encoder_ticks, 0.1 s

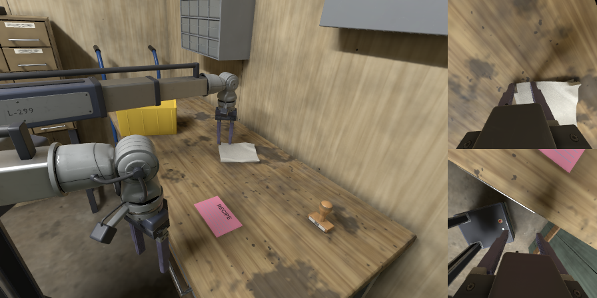R joints -35 57 57 0 -90 -36, 474 125 919, 0 0 -100, 94 -34 0, 60. L joints 49 128 147 0 -90 53, 496 681 918, 0 0 -100, 98 21 0, 34. Torso joints 668. Camera 665 -145 1356, -18 85 -49, 97 23 6
1653,57,57,2049,1028,1643,60,2603,128,147,2047,1028,2655,34,668

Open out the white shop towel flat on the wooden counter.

1653,57,57,2049,1028,1643,60,2603,128,147,2047,1028,2655,34,665
